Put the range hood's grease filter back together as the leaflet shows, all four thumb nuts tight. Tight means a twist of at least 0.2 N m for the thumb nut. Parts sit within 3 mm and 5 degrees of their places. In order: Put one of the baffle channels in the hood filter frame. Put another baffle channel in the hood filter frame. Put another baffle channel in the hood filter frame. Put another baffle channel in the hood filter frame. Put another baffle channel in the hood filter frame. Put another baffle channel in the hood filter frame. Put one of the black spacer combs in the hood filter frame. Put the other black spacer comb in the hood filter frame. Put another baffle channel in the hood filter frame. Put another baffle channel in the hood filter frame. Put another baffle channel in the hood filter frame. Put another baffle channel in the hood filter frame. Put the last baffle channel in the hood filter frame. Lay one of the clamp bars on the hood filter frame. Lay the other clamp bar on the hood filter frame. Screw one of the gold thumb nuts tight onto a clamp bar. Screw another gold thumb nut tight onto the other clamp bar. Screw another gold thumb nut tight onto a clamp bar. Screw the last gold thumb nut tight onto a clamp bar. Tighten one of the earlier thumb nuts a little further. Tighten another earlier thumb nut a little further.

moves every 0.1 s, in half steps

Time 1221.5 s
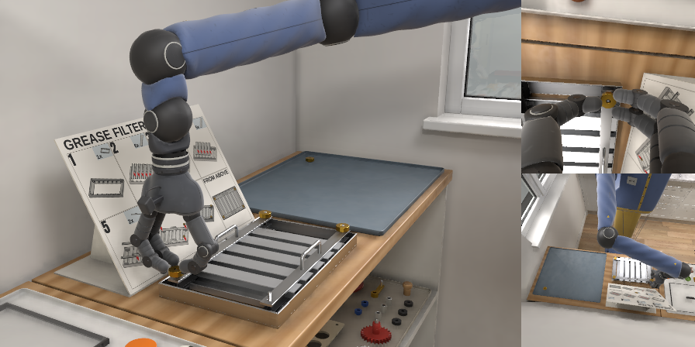C516 R459608479500600500412500547015t500479659i515517661m485517661e533503554

R502500499500426500500t500497500i500503500m500503500
R502500499500408500500t500496500i500504500m500505500
R502498499500404500500t500496500i500504500e491466494
R502496496499402498500t500499500i500503500m500504500
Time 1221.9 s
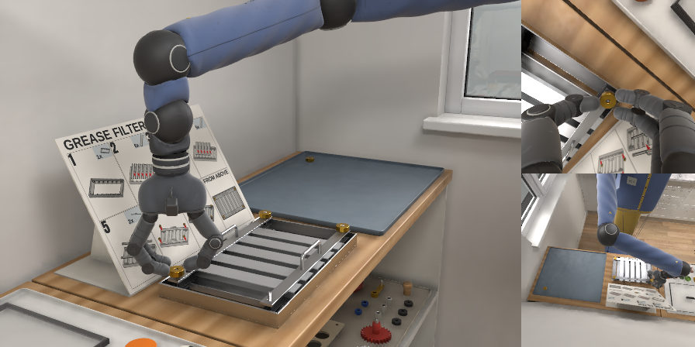C516 R458609479500600500401500485022t500475659i515520661m485521661e531495553

R503496498499402498500m500502500
R502498499500402500500t500501500e494464492
R500498500500402500500i500500499m500500499
R502498499500402500500
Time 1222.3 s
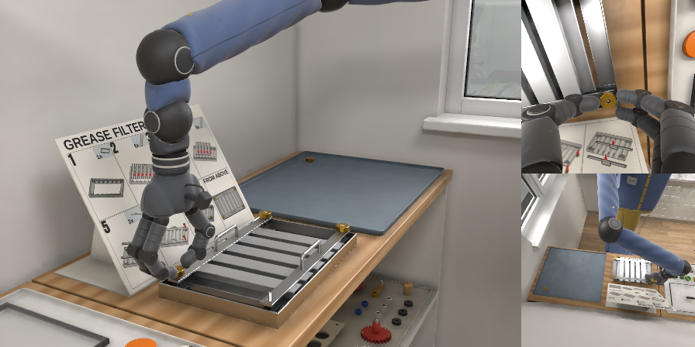C516 R458609479500600500438500421024t500476659i515522661m485522661e530486552

R503498498500400500500t500501500e494458487
R502496496500402500500
R501496497500410500500
R500496500500414500500
